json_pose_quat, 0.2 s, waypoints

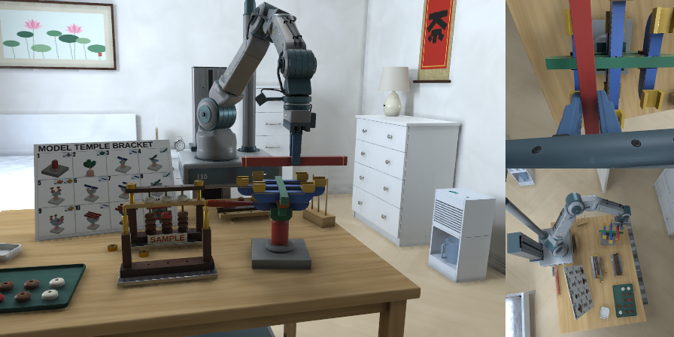R 597 115 1038, -1 0 -100, -99 15 1, 17. Base. Camera 1556 -215 1217, -95 22 -20, 23 97 1
{"arm": {"position": [0.597, 0.115, 1.038], "rotation": [0.004, 0.653, -0.758, -0.002], "gripper": 0.017}, "base": [0.000, 0.000, 0.000]}

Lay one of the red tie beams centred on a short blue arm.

{"arm": {"position": [0.605, 0.089, 1.024], "rotation": [0.004, 0.626, -0.780, -0.002], "gripper": 0.010}}
